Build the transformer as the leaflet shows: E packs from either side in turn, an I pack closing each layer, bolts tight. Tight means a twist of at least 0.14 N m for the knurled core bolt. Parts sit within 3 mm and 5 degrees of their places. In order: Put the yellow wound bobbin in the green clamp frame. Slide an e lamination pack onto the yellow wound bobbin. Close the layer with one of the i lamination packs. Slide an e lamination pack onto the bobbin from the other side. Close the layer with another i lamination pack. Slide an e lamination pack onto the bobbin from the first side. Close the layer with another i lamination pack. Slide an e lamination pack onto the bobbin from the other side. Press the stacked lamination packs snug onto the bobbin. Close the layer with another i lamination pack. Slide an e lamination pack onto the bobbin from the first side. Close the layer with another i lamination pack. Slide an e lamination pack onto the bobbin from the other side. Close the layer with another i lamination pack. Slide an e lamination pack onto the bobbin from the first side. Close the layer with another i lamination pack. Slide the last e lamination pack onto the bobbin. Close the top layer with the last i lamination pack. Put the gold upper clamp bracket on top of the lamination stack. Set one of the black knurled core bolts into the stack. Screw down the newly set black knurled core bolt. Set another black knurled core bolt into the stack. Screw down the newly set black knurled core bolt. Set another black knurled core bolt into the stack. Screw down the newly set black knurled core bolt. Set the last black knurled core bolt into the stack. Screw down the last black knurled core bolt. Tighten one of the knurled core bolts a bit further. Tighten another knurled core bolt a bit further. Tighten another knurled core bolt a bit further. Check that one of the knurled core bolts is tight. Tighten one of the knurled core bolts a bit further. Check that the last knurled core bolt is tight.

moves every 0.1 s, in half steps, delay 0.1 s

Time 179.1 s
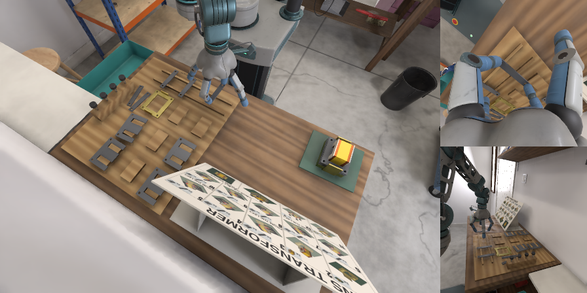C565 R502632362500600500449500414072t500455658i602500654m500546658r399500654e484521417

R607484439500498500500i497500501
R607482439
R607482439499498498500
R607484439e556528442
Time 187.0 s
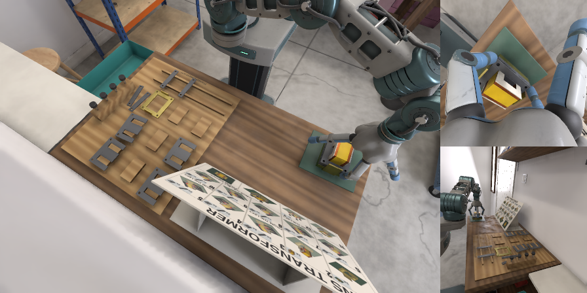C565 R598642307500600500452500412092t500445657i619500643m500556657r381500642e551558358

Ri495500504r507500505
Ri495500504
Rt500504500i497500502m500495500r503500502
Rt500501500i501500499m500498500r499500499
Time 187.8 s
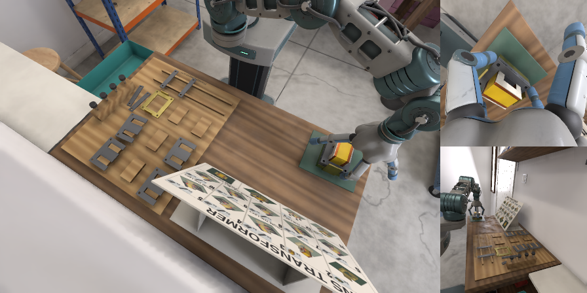C565 R598642307500600500452500412096t500443657i615500645m500558657r386500646e551558358

Ri506500496m500503500r493500494
Ri506500496r493500494
Ri505500496r495500495
R500498500r497500497
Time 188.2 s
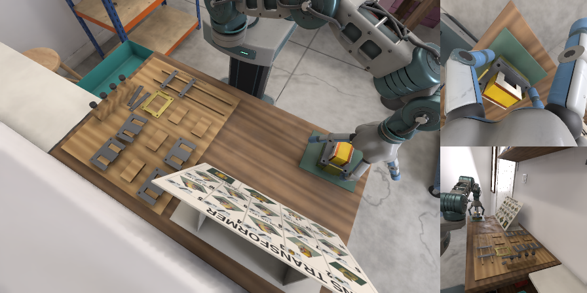C565 R598642307500600500452500412104t500439657i621500641m500561657r379500641e551558359

R500494500r498500498
R500480500r499500500
R497466500i501500499
R497460500r499500500
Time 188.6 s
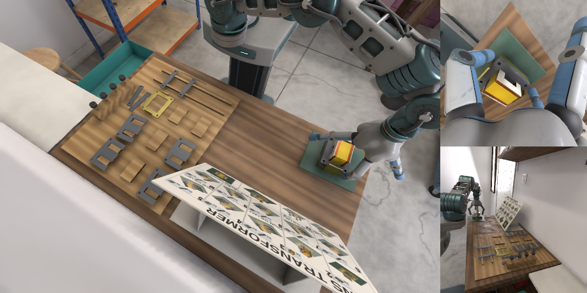C565 R598639307500600500452500412104t500439657i623500639m500561657r376500638e551557359

R500464500
R501478502
hold
hold
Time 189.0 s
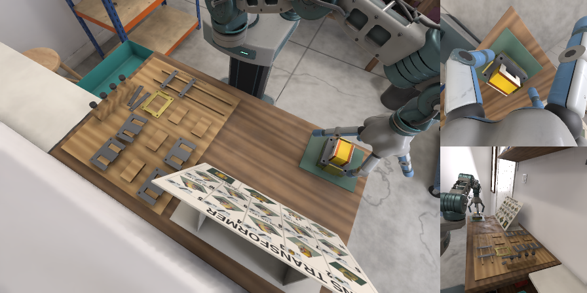C565 R598633308500600500452500412104t500439657i624500638m500561657r376500638e550554360

hold
R496490501t500506500m500494500
R487478503t500504500m500495500e487492506
R468462508t500514498i498500502m500478497r503500502e469480512
R446450513t500505500i500500499m500495500r501500500
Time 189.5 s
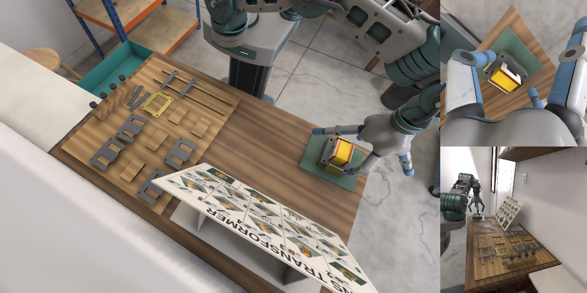C565 R597631308500600500452500412096t500442657i624500638m500558657r376500638e549553360

R421448517t500501500m500498500r500500499
R403458520t500500501i501500499m500504501
R390470520503502500500r500500501
R384482519r501500502
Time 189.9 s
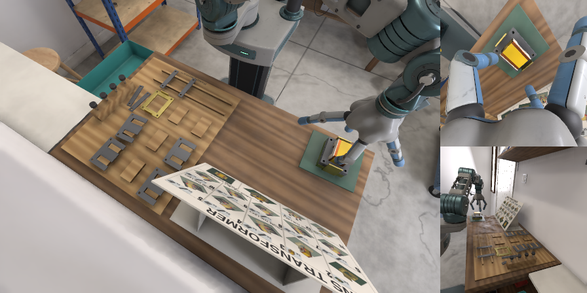C565 R582621311500600499452499412084t500447657i624500638m500551657r377500638e535544366

R383490518r500500501
R382496516r499500499
R382500513e426482532
R384504512500502500500e430486531
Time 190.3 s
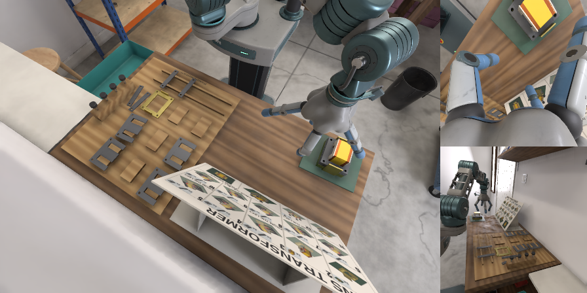C565 R556618315500600500452500412083t500449657i624500638m500551657r377500639e517536374

R381504512e431488533
R382504510e436486532
R382504510
R382506510
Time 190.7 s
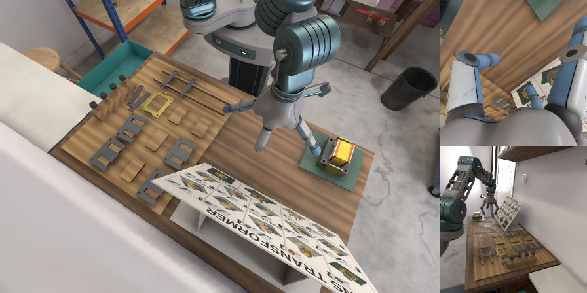C565 R531619317501600499451500413083t500449657i624500638m500551657r376500638e502533381

R384508512501502502500
R384510512
R382510510500504500500
R382512510500504500500
